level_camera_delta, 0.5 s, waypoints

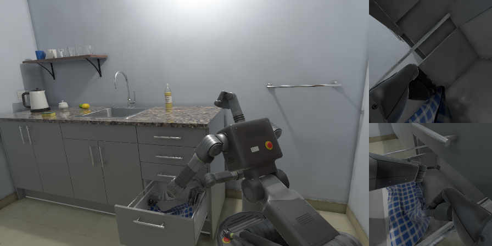R -16 878 1286, -41 83 -37, -41 19 89, 0, tips 14 41 126, 17 53 126, 4 49 126, -12 47 122, -28 50 110. L -307 987 1469, -42 88 22, 73 47 -50, 0, tips 14 -37 126, 20 -51 126, 3 -51 126, -12 -47 122, -28 -49 109. Camera 1250, -1 24 97, 100 6 0

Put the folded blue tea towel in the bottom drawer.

R500500502501501502501t504528489i501482493m500493497r500500500l500500500 L506524522504497500500t504472488i499515494m501507496r500500500l500499500
